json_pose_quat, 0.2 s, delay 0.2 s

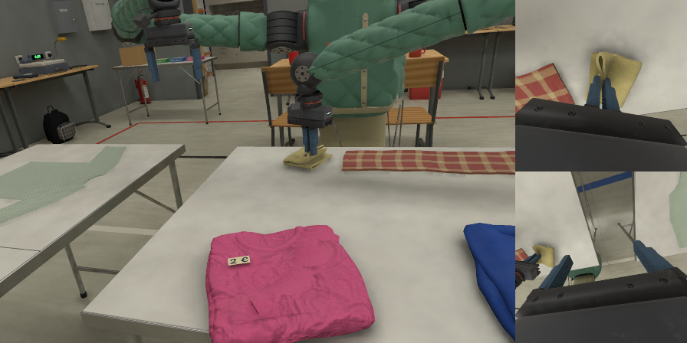R 617 -409 985, 0 0 -100, 0 -100 0, 110. L 551 -86 762, 0 0 -100, -44 -90 0, 6. Camera 1481 52 1100, -88 -28 -38, -26 96 -9
{"right": {"position": [0.617, -0.409, 0.985], "rotation": [0.001, -1.000, 0.000, 0.001], "gripper": 0.110}, "left": {"position": [0.551, -0.086, 0.762], "rotation": [0.001, -0.974, 0.226, 0.003], "gripper": 0.006}}

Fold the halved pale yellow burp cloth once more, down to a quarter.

{"right": {"position": [0.617, -0.410, 0.986], "rotation": [0.000, -1.000, 0.000, 0.000]}, "left": {"position": [0.544, -0.083, 0.784], "rotation": [-0.062, -0.982, 0.179, 0.015], "gripper": 0.007}}
